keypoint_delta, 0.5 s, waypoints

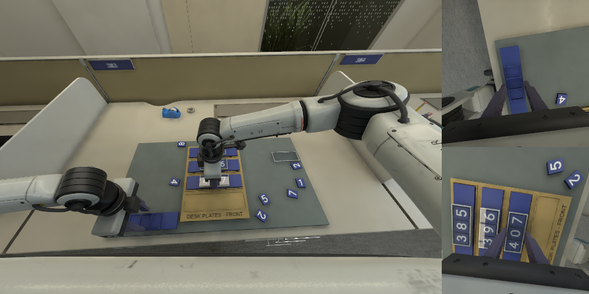R -26 524 250, 0 100 0, 5 0 -100, 49. L -255 519 110, 0 100 0, -5 0 100, 50. Base. Head 0 52. Camera 572, 0 79 61, 100 0 0

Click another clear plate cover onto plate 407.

R500496501501500491501500510 L500500500 B500500500
